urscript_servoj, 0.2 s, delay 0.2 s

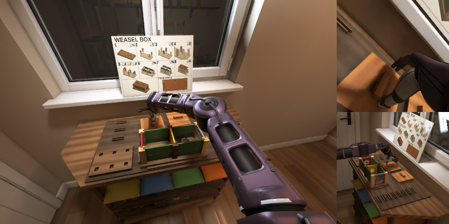R joints 95 12 -112 55 78 -49 51, 688 -41 68, 0 -1 -100, 100 5 0, 73, tips 12 -3 104, 20 82 105, 5 82 105, -8 34 55, -18 32 50. Torso joints 573. Base. Head -12 36. Camera 137 -20 510, 79 -17 -59, -21 -98 0
servoj([1.6642, 0.2058, -1.9600, 0.9565, 1.3606, -0.8583, 0.8896])
rq_move(24)
set_thumb([0.012, -0.003, 0.104])
set_index([0.020, 0.082, 0.105])
set_middle([0.005, 0.082, 0.105])
set_ring([-0.008, 0.034, 0.055])
set_little([-0.018, 0.032, 0.050])
set_torso([0.573])
set_base([0.000, 0.000, 0.0000])
set_head([-0.2137, 0.6304])

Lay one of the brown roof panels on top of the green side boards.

servoj([1.6392, 0.2012, -1.9638, 0.9559, 1.3331, -0.8277, 0.9098])
set_thumb([0.013, -0.003, 0.104])
set_little([-0.018, 0.032, 0.049])
set_base([0.000, 0.000, -0.0001])
